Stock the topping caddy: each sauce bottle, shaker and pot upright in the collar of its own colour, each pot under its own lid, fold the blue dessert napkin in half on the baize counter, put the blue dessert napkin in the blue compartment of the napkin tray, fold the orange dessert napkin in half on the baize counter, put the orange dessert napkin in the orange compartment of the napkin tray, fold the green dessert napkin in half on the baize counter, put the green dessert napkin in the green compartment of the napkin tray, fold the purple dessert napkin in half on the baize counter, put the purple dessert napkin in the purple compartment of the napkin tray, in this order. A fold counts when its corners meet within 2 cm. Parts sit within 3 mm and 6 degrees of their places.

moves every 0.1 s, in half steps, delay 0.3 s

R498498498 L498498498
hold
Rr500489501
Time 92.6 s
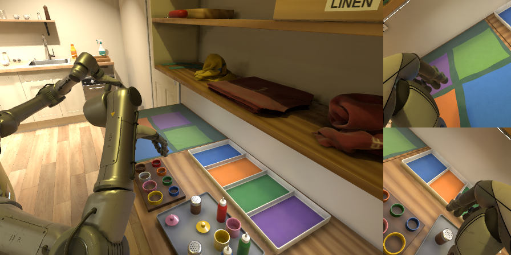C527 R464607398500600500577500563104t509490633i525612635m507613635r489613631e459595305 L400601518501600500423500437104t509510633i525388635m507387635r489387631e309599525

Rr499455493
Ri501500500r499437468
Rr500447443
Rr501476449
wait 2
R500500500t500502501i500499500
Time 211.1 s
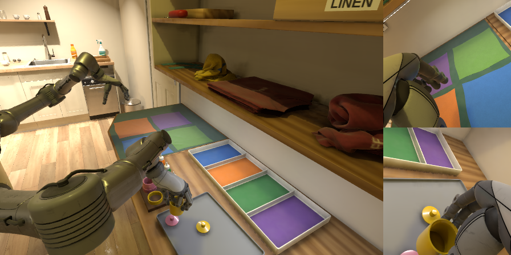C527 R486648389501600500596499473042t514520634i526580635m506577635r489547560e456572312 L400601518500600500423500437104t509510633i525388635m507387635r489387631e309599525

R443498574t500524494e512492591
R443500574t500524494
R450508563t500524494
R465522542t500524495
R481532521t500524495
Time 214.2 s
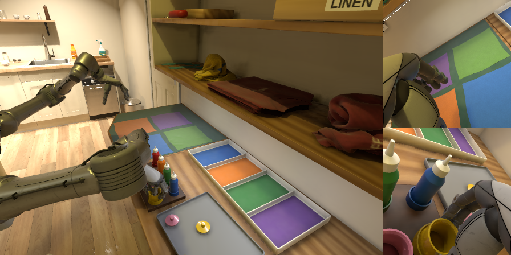C527 R466663412501600500596499473042t514520634i526579635m507577635r489547560e462578343 L399601518501600500423500437104t509510633i525388635m507387635r489387631e309599525

Rt500524494
Rt500525494
Rt500525494
Rt500525494
Rt500513498i499493499m500495499
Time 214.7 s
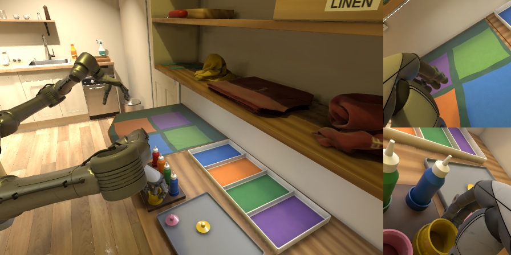C527 R466662412500600500596500473042t514520634i526579635m507577635r489547560e462577343 L400601518501600500423500437104t509510633i525388635m507387635r489387631e309599525

Rt500499500i500499500m500499500
Ri500501500m500501500
hold
Rt500501500i500501500m500501500
Rt500499500i500501500m500501500
Rt499496500i500505500m500506500
Rt499492500i500508500m500511500r500498505
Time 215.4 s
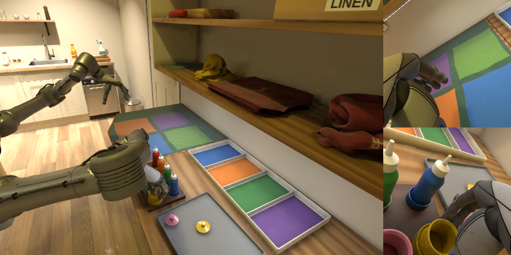C527 R466662412500600500596500473046t513517634i526581635m507578635r489547560e462577343 L399601518501600500423500437104t509510633i525388635m507387635r489387631e309599525

Rt499491500i499511500m500513500
Rt499494500m500510500r500499506
Rr500499506
Rr500499505
Rr500499504
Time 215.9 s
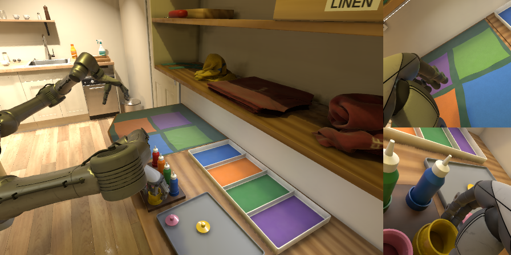C527 R466662412500600500596500473065t512509634i526591635m507591635r489545565e462577343 L399601518501600500423500437104t509510633i525388635m507387635r489387631e309599525

Rt500501500r500499502
hold
R498494500
R498488500
R500480500
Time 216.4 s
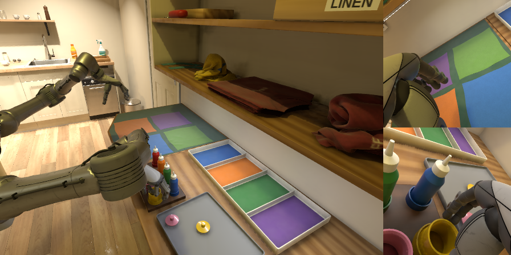C527 R466662412500600500596500473069t512508634i525593635m507594635r489543571e462577343 L399601518501600500423500437104t509510633i525388635m507387635r489387631e309599525

R500472500
R500464500
R498460498
R498460498
R498470500
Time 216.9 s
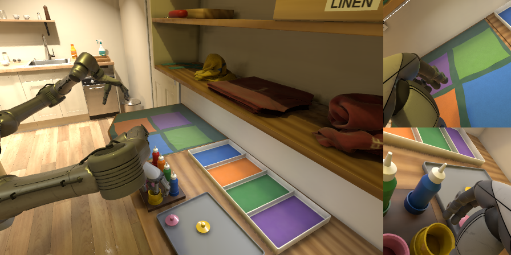C527 R466657413500600500596500473069t512508634i525593635m507594635r489543571e461575342 L400601518501600500423500437104t509510633i525388635m507387635r489387631e309599525

R500484500
hold
hold
hold
hold
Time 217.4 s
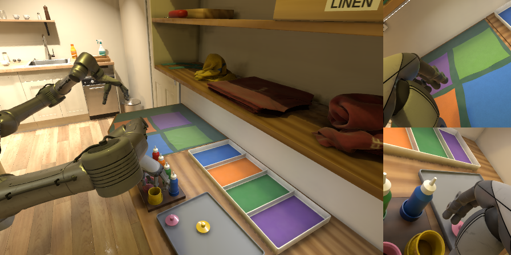C527 R466651413500600500596500473069t512508634i525593635m507594635r489543571e460572341 L400601518501600500423500437104t509510633i525388635m507387635r489387631e309599525

hold
R498500496
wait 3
R505500490t501504500i500496500m499496500
R515500477t501507500i500493500m499493500
R524500466t502510500i500490500m500490500
R531500458t502511500i500489500m500489500
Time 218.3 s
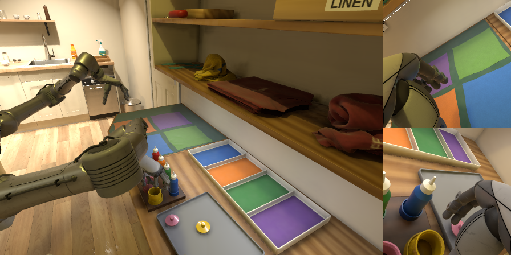C527 R466651412500600500596500473068t512509634i525592635m507593635r489543571e460572340 L399601518501600500423500437104t509510633i525388635m507387635r489387631e309599525

R535500454t499500500i500499500m500499500
R537500450t500506499i500497499m500497499r500500499
R537504450t500499500i500499500m500498500r500500501
R537512452t501503500i500496500m500495500r500500501
R535522456t500500501i500500501m500499500r500500501
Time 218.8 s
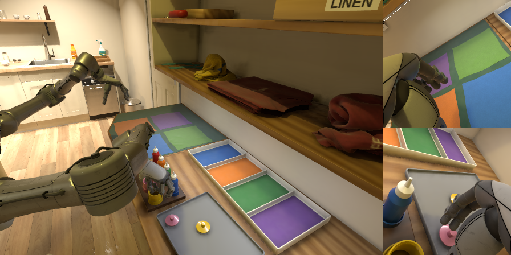C527 R475652401500600500596500473048t513518634i525583635m507584635r489543571e460573327 L400601518501600500423500437104t509510633i525388635m507387635r489387631e309599525

R531530458t501510499i500496500m500497499r500500498e496510472
R526538464t500501500i500499500m500499500r500500499
R520542473t500501500m500500501
R513542485t500507499i500495499m500496499r500500499
R506540494500500500500t500500501i500499500m500499500r500500501
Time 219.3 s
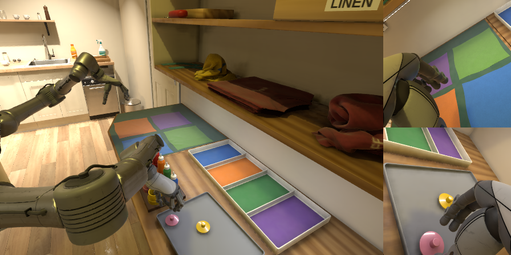C527 R484659390500600500596500473036t515526634i525578635m507578635r489543571e458575317 L400601518501600500423500437104t509510633i525388635m507387635r489387631e309599525

R500532496t500504500i500498500m500497500r499500500
R498522498t499496501i500502501m500501501r500500501
R498510498
hold
Rm500501500
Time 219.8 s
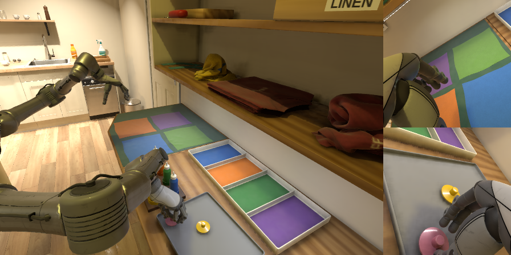C527 R486668388500600499596500473033t515527634i525576635m507576635r489543571e460580317 L400601518501600500423500437104t509510633i525388635m507387635r489387631e309599525

hold
R498498500
hold
hold
R498496500
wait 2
R498498500
hold
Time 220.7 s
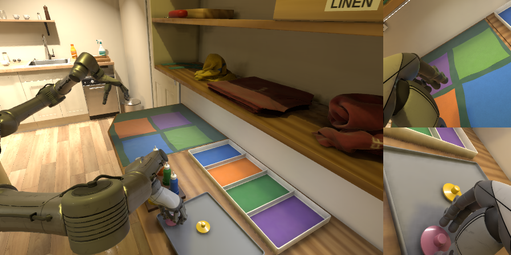C527 R486669388500600499596500473037t514524635i525577636m507578635r489543571e460580317 L400601518501600500423500437104t509510633i525388635m507387635r489387631e309599525

R498500502t501505500i500495500m500496500
R500502504t501507500i500493500m500495500
R500502504m500495500
Rt501505500i500493500m500495500
R498500498t501505500i500493500m500495500
Rt501505500i500493500m500495500
Rt501506500i500493499m500495500
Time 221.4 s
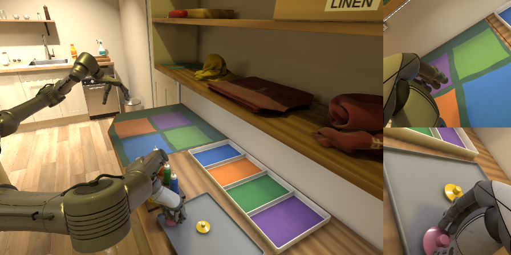C527 R486669389500600499596500473025t515531635i525571636m507573635r489543571e460580318 L400601518501600500423500437104t509510633i525388635m507387635r489387631e309599525

Rt500501499i500492499m500495500
Ri500493499m500495500
Ri500494500m500495500
Rt500501500i500494500m500495500
Rt500501500m500495500
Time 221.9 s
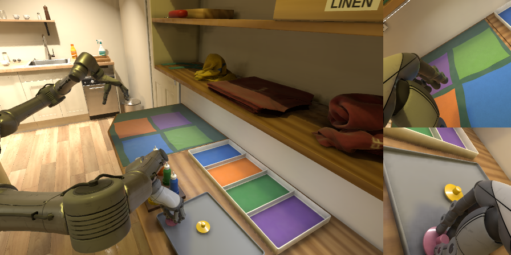C527 R486669389500600500596500473013t516534635i526561636m507565635r489543571e460580318 L399601518501600500423500437104t509510633i525388635m507387635r489387631e309599525

R496502500i499499499m500495500
Rt501505499i499496498m500499499
Rt501511497i498494498m500498498r500500498
Rt502517495i498491497m500497497r500500497
Rt502517495m500495498r500500497
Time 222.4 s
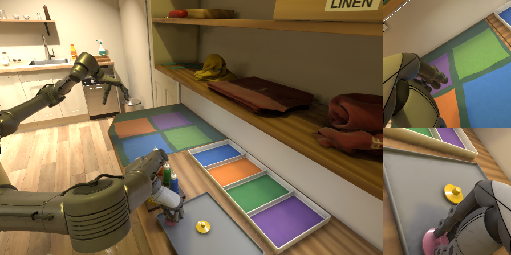C527 R486669389500600500596500473009t515532635i526557636m507558636r489543571e460580318 L400601518501600500423500437104t509510633i525388635m507387635r489387631e309599525

Rt501516496i497491497r500500497
Rt501516496r500500497
R498494498t501516496r500500497
R498478498t501516495r500500497
R496458498t501513496m499496498r500501497
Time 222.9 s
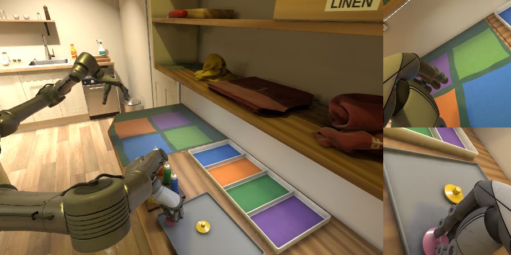C527 R486669389500600500596500473006t516534634i526556636m507558635r489543567e460580318 L399601518501600500423500437104t509510633i525388635m507387635r489387631e309599525

R496438500t501510497i498492497m499497498r500501497
R488432507t501510497
R477436517t501511497r500501498
R462448530t501512497
R449460545t501513496i498491497r500501499e505478550
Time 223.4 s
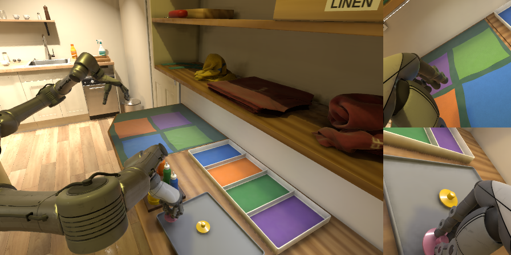C527 R485660389500600500596500473007t516534634i526557636m506558635r489544562e458576315 L400601518501600500423500437104t509510633i525388635m507387635r489387631e309599525

R443470554t501515495m500496498r499502499e506480564
R444476560t500513496
R448482563t500510497i497492497m500497499
R454486569t500510497
R459488573t500511497i497491497
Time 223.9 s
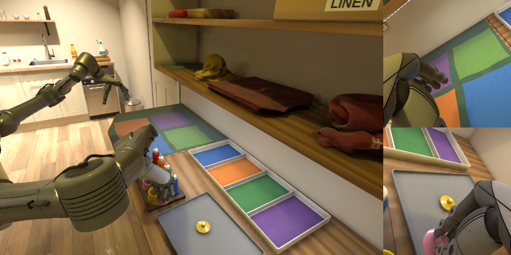C527 R474649400500600500596500473006t516535634i527557637m506558635r489546560e459571327 L400602518500600500423500437104t509510633i525388635m507387635r489387631e309600525

R461488575t500513496m500496498
R461492573t500515496i497489496m500495498
R462498569t500515496
R469508554t500515496
R480522535t500515495
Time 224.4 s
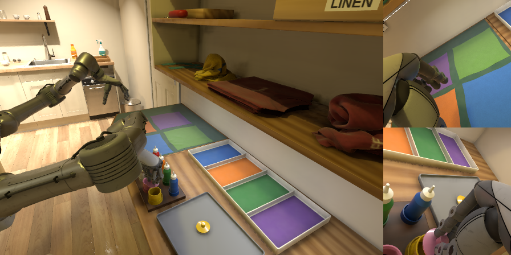C527 R463645418500600499596500473006t516535634i526556636m507558635r488547560e459570348 L400601518500600500423500437104t509510633i525388635m507387635r489387631e309599525

R489528517t500515495
R496528504t500512496i498491496m500497498e501512518
R498520498t499510497i498492497m500498499
Rt499510497
Rt499510497
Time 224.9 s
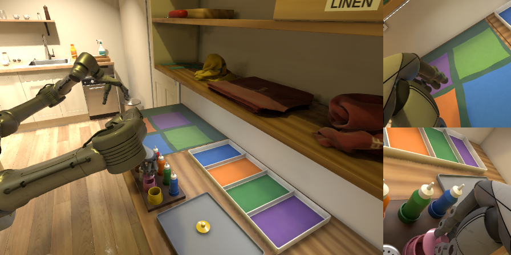C527 R457650429500600499596500473006t516535634i526557636m507558635r488547560e458573359 L399601519501600500423500437104t509510633i525388635m507387635r489387631e309599525

Rt499510497
Rt499510497
R500498498t499510497
Rt499510497
R502498496t499510497
Rt499510497
Rt499510497
Rt499510497
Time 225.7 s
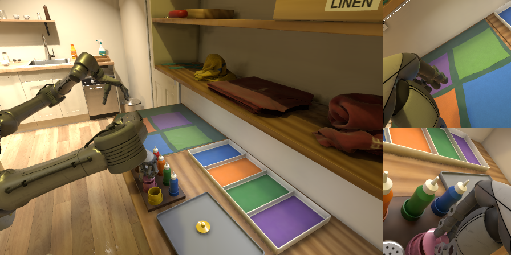C527 R457652429500600499596500473006t516535634i526557636m507558635r488547560e459573359 L399601519501600500423500437104t509510633i525388635m507387635r489387631e309599525

Rt499510497
Rt499510497
R500500500t499510497
R500502500t499510497
R498504500t499510497
R498506500t499510497
R500506498t499510497
R500506498t499510497
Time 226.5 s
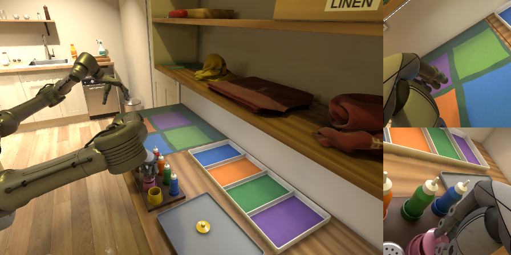C527 R457652429500600499596500473007t516535634i526557636m507558635r488547560e459573360 L399601518501600500423500437104t509510633i525388635m507387635r489387631e309599525

R500506496t499510497
R500506496t499510497
R500506496t499510497
R498506498t498510497
R498506498t498510497
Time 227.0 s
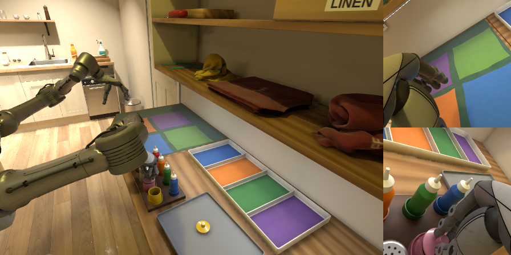C527 R458654429500600499596500473007t516535634i526557636m507558635r488547560e459574360 L399601518501600500423500437104t509510633i525388635m507387635r489387631e309599525

R500506498t498510497
R500506498t499511497
R500498498t499513496i498492497m500497499
Rt499513496
Rt499513497
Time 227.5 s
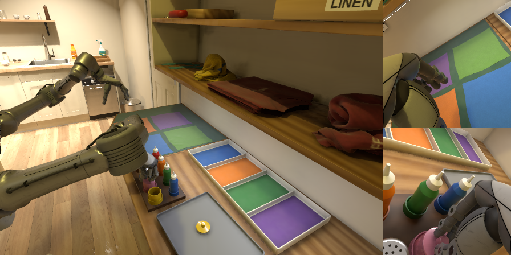C527 R458656429500600500596500473007t516534634i526556636m507558635r488547560e459575360 L399601518501600500423500437104t509510633i525388635m507387635r489387631e309599525

Rt499513496
Rt499513496
Rt499513496
Rt501511497i497493497m499496498
R500502498t501511497
